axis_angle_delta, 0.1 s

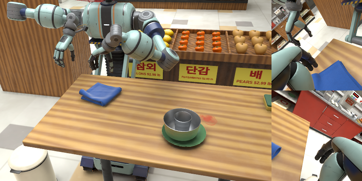R 406 -129 156, 0 -1 -100, 96 -29 0, 60, tips 14 9 125, 21 84 126, 4 84 125, -12 85 122. L 468 97 168, 0 0 -100, 30 95 0, 75, tips 15 -1 124, 21 -92 126, 4 -92 126, -12 -92 121. Camera 1468 531 717, -81 -23 -54, -24 97 -4

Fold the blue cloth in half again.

right position: 0.0 0.0 0.0; gripper: 6.0; thumb: 0.0 0.0 0.0; index: 0.0 0.0 0.0; middle: 0.0 0.0 0.0
left position: 0.6 2.0 1.4; rotation: 0.86 -0.07 -0.51 0.5; gripper: 7.5; thumb: 0.0 -0.1 0.1; ring: -0.1 0.0 0.1
